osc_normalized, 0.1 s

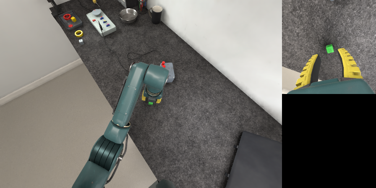R 379 163 68, 0 0 -100, 70 -72 0, 53. Base. Camera 232 46 609, 21 30 -93, 82 -57 0

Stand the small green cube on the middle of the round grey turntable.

[0.001, -0.004, -0.029, 0.000, 0.000, 0.000, -0.13, 0.000, 0.000, 0.000]
